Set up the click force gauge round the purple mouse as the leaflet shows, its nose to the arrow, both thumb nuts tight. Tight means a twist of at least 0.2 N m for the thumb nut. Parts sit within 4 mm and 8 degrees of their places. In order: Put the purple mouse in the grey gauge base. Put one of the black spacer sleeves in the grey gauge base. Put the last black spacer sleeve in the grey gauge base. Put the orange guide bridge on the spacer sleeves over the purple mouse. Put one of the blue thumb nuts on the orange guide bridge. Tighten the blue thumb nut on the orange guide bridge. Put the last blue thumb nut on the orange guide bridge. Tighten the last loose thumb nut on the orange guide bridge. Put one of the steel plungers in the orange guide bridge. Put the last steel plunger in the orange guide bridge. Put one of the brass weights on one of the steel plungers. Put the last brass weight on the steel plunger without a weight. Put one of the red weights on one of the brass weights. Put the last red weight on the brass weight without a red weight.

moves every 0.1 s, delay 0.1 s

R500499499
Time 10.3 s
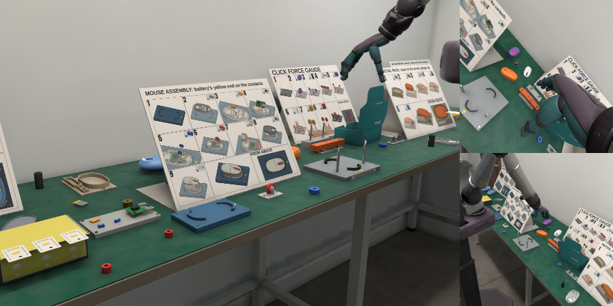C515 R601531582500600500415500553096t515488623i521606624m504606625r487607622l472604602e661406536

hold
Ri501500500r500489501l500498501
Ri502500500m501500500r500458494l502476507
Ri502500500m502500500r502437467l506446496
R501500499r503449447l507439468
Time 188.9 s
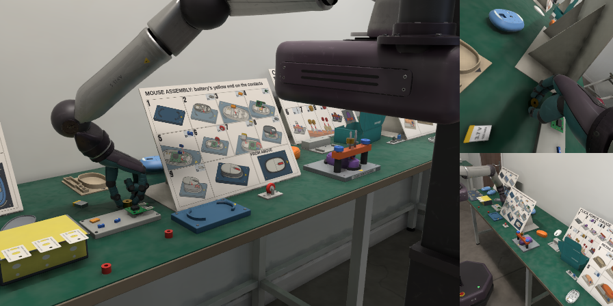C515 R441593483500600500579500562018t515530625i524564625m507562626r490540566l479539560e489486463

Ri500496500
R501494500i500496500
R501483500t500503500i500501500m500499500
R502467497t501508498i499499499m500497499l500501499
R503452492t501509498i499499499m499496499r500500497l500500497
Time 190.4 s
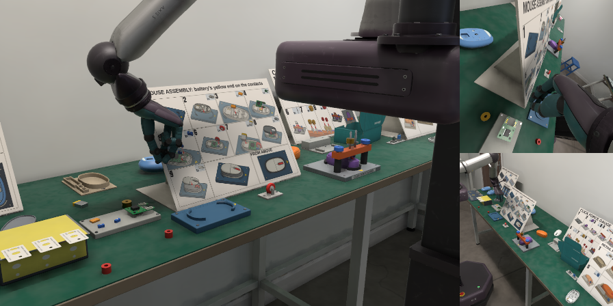C515 R466564478500600500579500562000t515541625i524551626m506552625r490540566l479539560e505451477

R576493541500499500500t501511496r500500497
R575493541500497500500t501511496r500500497l501501497
R575493542500490499500t501509497i499495498m499496498r500500497
R574493543500481499500r500500497l500500498e557471508
R574493543500473499500r500500497l500500498e560470504
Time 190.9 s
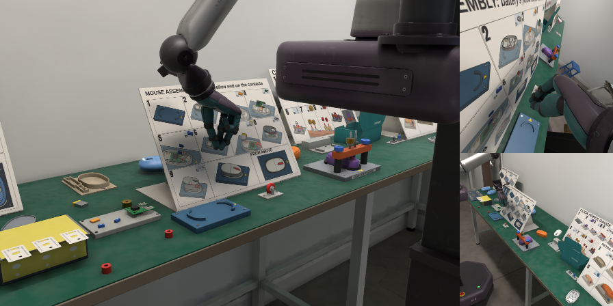C515 R496561495500600500576500565000t515543624i523551626m507550625r491540561l479540555e527439486

R574494544500468500500t501510497l500500498
R574493543500466500500r499501498l500501498
R574493543500466500500t501509497
R574493542500465500500t501508497r499501499l500501499e569480490
R574493543500465500500r500502499e574486488
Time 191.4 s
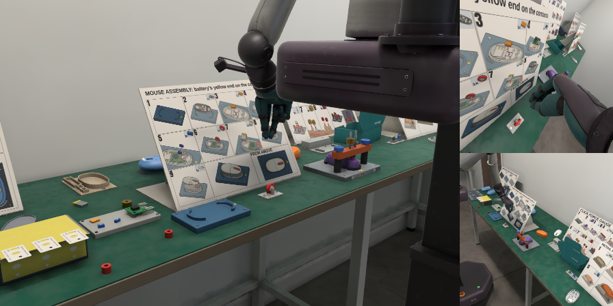C515 R526559514500600500542500591000t515543624i524551626m506550625r490541558l479541552e552427485

R574492543500465500500e580492485
R574491544501466500500t501509497r500501500e584498481
R573491544501466500500e589507476
R573491545501466500500
R573491546501465500500
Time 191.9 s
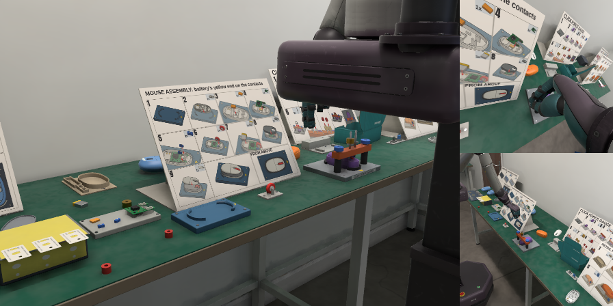C515 R556556532500600499494501600000t515543624i524551625m506550625r490542557l478541552e584423479

R574490547501465500500
R573493544501467501500
R568498540501470501500
R554507531501476501500
R535515520501483501500
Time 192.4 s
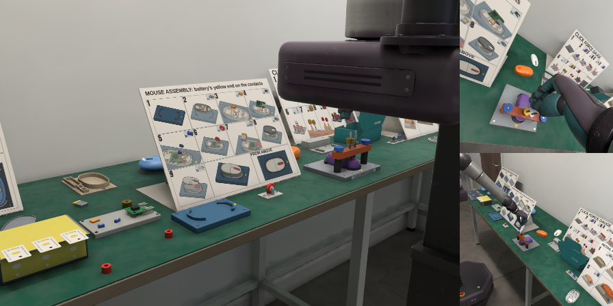C515 R584554550500600499448501585000t515543624i524551625m506550625r490542557l478541552e619440467

R517517510501489500500
R507511504
hold
hold
hold
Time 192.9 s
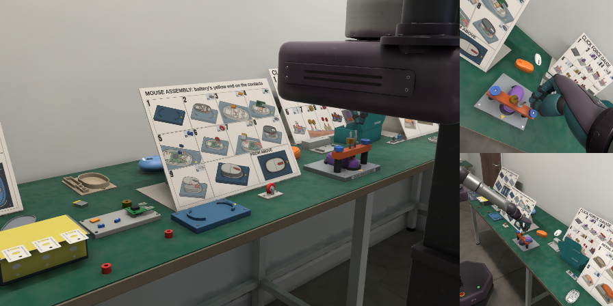C515 R594559555500600500435500576000t515543624i524551625m506550625r490542557l478541552e626454466

hold
hold
R499500499
R497500499
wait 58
R491499493500502500500t501508497i499496498
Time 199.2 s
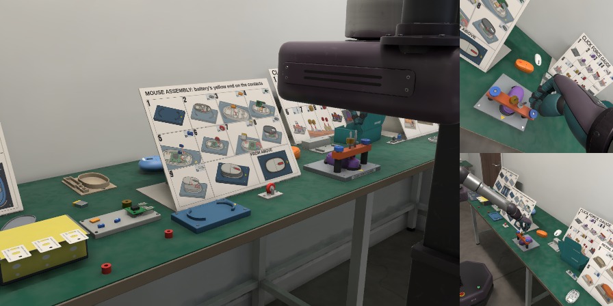C515 R593559555500600500435500576000t515543624i524551625m506550625r490542557l478541552e626455467

R480500486500505500500t500501498i500502499m500502499r500499502l500500501
R463502476500510500500t500488500i501512501m500514500r500499504l501498503
R450503467500514500500t500479501i501518501m500522502r500498507l500499504
R439504460500516500500t500480501i500515500m500519501r500499506l500499503
R433503456500518500500i499511499m500510500r500499505
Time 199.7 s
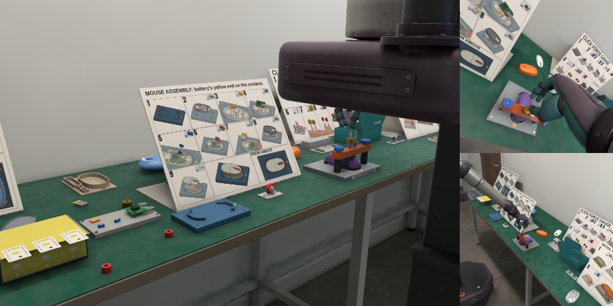C515 R581560548500600500444500583021t515529625i525564626m506567626r490541563l478540555e622447468

R430502454500519500500r500500502l500500502
R431501453500519500500r500500501e435466528
R432501453500519500500
R433502453500519500500l500500502
R432502454500519499500
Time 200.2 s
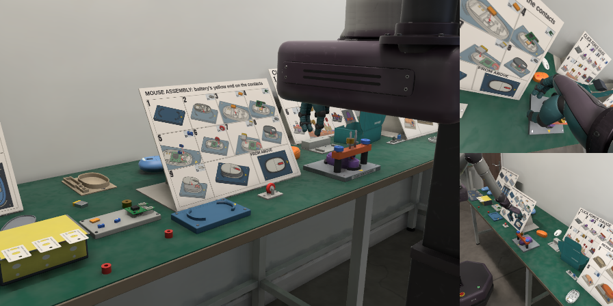C515 R549561528499600500470499595036t515521624i523572625m506572626r490540566l478540558e594431480

R431502454500519499500l501500501e426497524
R431502454500519499500l501499501e426503521
R431501453500519499500e428509518
R430501452500519499500e426513514
R430501452500519499500e427517511
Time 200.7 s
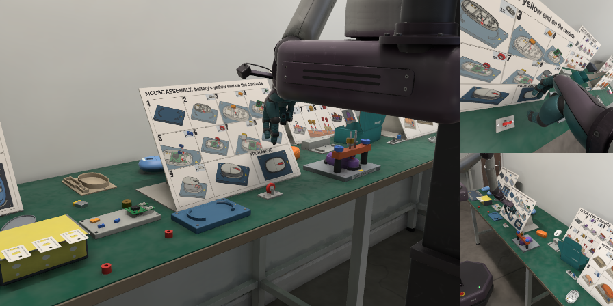C515 R524562511499600501495499600036t515521624i523572625m506572626r490540566l479539560e570431488

R430501453500519499500
R430501453499519500500
R430502453499519500500
R430502453499519500500e431529492
R429502454500519500500e434531489
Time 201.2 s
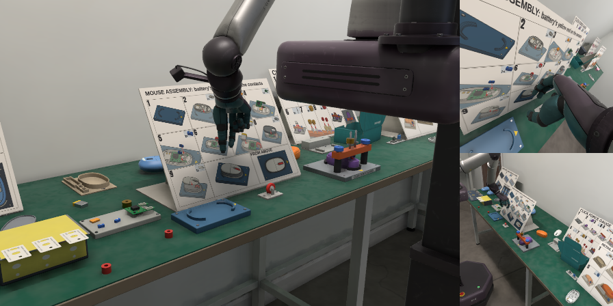C515 R494562493500600501522500598036t515521624i523572625m506572626r490540566l479539560e539439490

R429502456500519500500e436533484
R428503459500519500500e437535479
R428506462499519500500
R428510469499518500500
R431514478499517500500
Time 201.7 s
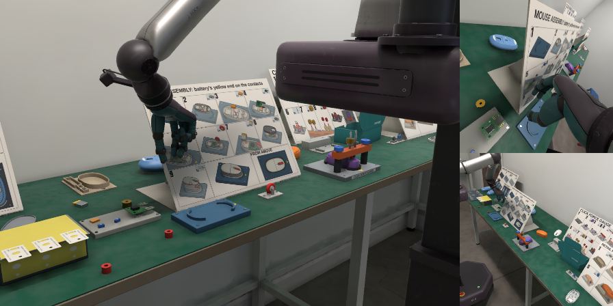C515 R464564476500600500547499588036t515521624i523572625m506572626r490540566l479539560e513452483

R443520495500516500500
R455525512500514500500
R468535526500514501500
R476542532500514501500
R485542525501512501500
